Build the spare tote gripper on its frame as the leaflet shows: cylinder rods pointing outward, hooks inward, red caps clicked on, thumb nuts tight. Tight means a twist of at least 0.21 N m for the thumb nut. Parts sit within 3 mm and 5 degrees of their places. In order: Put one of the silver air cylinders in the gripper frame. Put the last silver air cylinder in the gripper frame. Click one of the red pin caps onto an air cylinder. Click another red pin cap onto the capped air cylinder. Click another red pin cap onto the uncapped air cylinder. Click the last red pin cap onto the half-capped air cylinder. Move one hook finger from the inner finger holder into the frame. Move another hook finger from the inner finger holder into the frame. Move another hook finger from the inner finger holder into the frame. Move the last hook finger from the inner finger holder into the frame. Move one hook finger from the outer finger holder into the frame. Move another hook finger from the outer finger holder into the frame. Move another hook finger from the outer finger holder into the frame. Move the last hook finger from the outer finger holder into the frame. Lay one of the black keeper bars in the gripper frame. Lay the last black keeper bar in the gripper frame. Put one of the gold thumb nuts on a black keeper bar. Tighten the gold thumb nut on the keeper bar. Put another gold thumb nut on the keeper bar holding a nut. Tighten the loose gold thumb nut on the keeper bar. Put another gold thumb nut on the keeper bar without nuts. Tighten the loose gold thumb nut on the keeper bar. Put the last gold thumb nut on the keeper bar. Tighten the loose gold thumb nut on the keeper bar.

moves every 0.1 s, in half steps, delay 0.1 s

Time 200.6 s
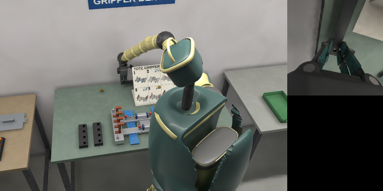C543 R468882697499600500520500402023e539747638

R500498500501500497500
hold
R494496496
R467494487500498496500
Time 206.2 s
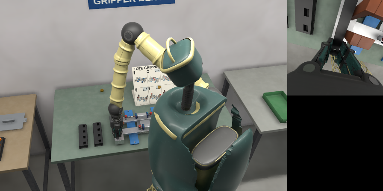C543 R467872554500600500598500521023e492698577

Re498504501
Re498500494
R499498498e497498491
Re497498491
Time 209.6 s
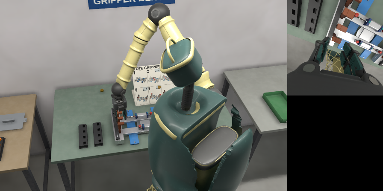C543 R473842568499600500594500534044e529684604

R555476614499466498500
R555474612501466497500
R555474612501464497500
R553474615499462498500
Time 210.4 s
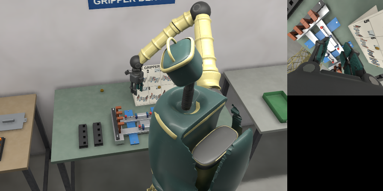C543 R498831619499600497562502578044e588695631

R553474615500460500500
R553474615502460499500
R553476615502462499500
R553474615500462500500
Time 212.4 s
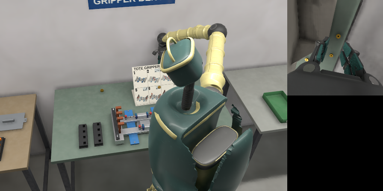C543 R543853713501600495480506598044e617736644

R495612498
R495592498501498502500
R497566497
R497544497503500501500
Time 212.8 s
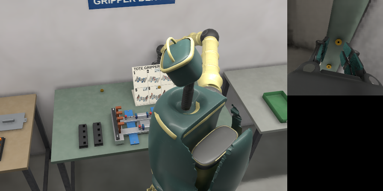C543 R542877713501600494480506598044e609747647

R496518500
hold
R497498497
hold
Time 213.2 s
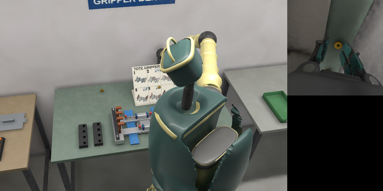C543 R542883713501600495480505598044e607751648

hold
hold
R500514506504500500500
R503530514509500501500
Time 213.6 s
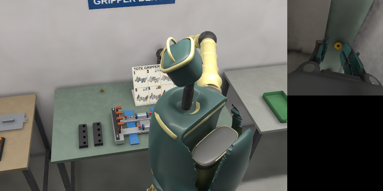C543 R542884712501600495480505598044e607751648

R502536510507500502500
R500530504
R500520500
R499512498
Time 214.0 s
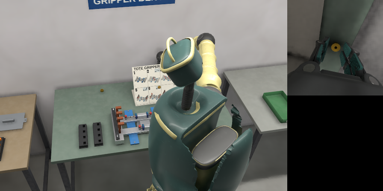C543 R543891715500600499480501598044e604755648

hold
R499500498
R499500498500500500471
hold
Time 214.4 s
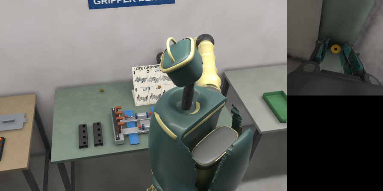C543 R543892715500600500480500598044e604756648

hold
hold
hold
hold
R499474498
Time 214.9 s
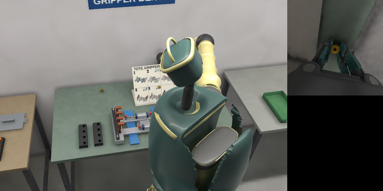C543 R543893715500600499480501598023e604756648

R499450498
R499442498
R501452497
R500472500
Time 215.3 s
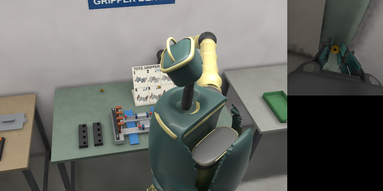C543 R543885715500600500480500598023e607751648

hold
hold
hold
R499462498e509472495
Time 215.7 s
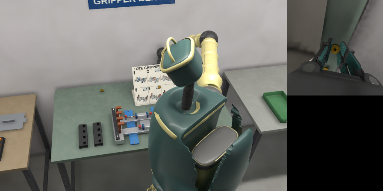C543 R543881715500600499480501598023e608749647

R499424498502500499500
R499392496
R501376497
R500368500
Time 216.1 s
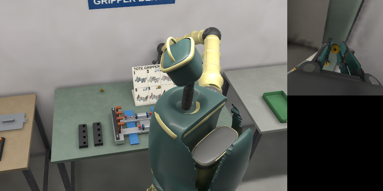C543 R543868715500600501480499598023e613741646

R499370498
R493372492
R485376482499496498500
R462396456499480498500
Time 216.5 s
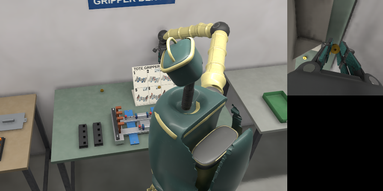C543 R542840714500600501480499598023e622729641

R440422431497464499500
R423452413497454499500
R414472406500448500500e473470497
R412484402500442500500
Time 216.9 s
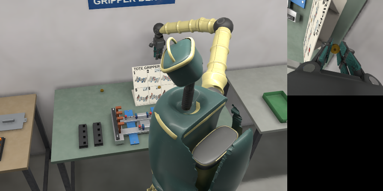C543 R531822701500600500457500590023e623721638

R412486401497438499500
R414488400497436499500
R414488402498432501500
R414488402498430501500
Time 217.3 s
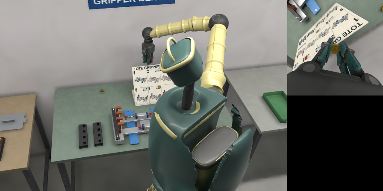C543 R512819680501600501421500562023e615716639

R414488402498428501500
R412490401498428501500
R412490401498426501500
R414490400500424500500
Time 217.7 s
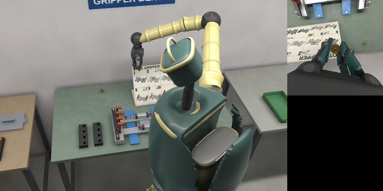C543 R494817659500600500401500512023e602713639

R414494402500426500500
R415506404497428499500
R418526407497428499500
R423552413498428501500
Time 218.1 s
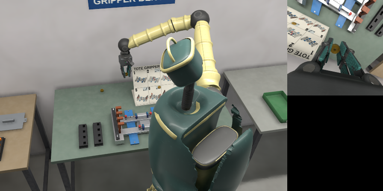C543 R475816638501600500410501457023e585711639

R433572423499432503500
R444594436499434503500
R458608451500438500500
R470618466500442500500
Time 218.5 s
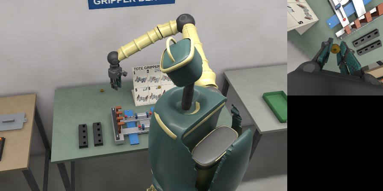C543 R460831621500600500444500417023e565719640

R478622476499446503500e444568504
R488618485499452503500
R493602492501462502500
R499578496501474502500
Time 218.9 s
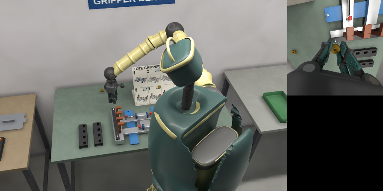C543 R455857615501600499482500402023e552734640

R500550500501484502500
R501524502
R500506500500498500500
hold
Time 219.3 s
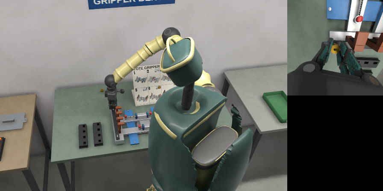C543 R454869615500600500496500400023e548741641

hold
hold
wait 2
R500504500
R499510503
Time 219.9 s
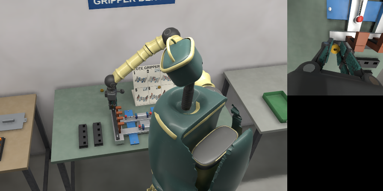C543 R454869615500600500496500400023e548741641

R498514501
R498514501
R500514500
R500514500
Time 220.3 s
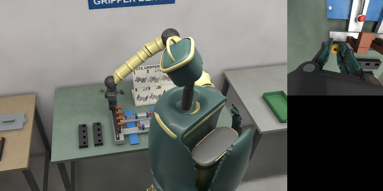C543 R454872615500600500496500400023e547743641

R499512498
hold
R500506500
hold
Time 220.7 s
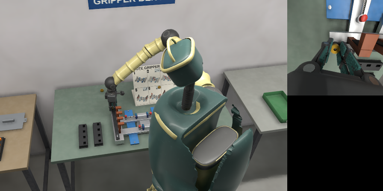C543 R454874615500600500496500400023e547744640

hold
R500504500501542502500
R500502500501584502500
R498500501500598500500
R498500501500600500500
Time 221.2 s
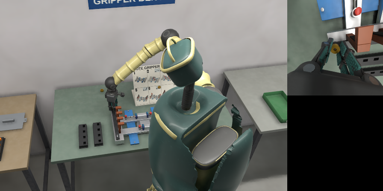C543 R454874615500600500466500406023e546744640

R498500501501600502500e481474488
R498500501501600502500
R498500501501600502500
R500500500501600502500
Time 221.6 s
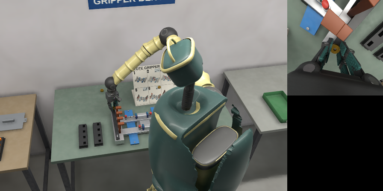C543 R454874615500600500410500456023e543740638

R500500500501600502500
R500500500501600502500
R500500500501602502500e483482489
R500500500501602502500
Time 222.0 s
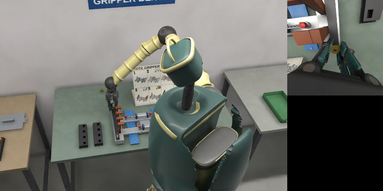C543 R454874615500600500404500529022e541737637

R500500500501602502500
R501500502503604501500
R501500502503604501500e479476484
R501500502503604501500
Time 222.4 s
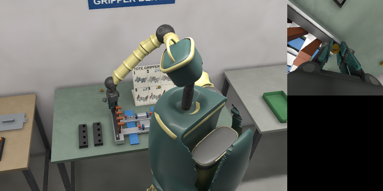C543 R454874615500600499453501588022e538733635

R501500502503604501500
R501500502503604501500e473470478
R501500502503604501500
R500500500503606501500e468466471
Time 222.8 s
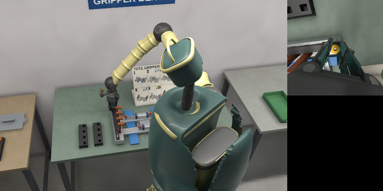C543 R454874615500600499530501595022e534728631

R501498502503608501500
R501498502503606501500e461466465
R501498502500610500500
R501498502501608502500e457466458
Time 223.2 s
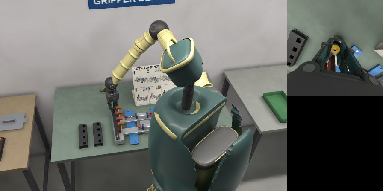C543 R454874615500600500590500543022e527721625

R501498502503608501500
R499498503503610501500
R499498503503610501500
R499498503503590501500e457474452
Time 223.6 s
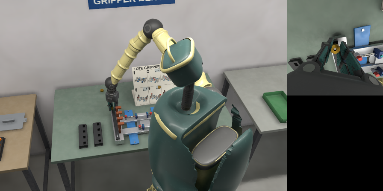C543 R454874615500600499592500462022e518715617

R499498503503562501514
R499498503502536499510
hold
hold
